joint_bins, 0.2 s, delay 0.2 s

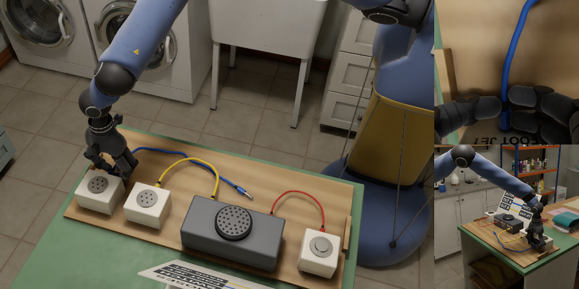R joints -40 132 -6 79 -37 38 26, 724 -826 895, 5 0 -100, 3 100 0, 8, tips 0 -17 158, 15 11 160, -15 15 159. Torso joints 602. Base. Camera 1268 -310 1858, -60 -23 -77, -36 93 1

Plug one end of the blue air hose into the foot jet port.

128 128 128 128 128 128 128 38 128 129 127 128 128 128 128 128 128 128 128 128 128
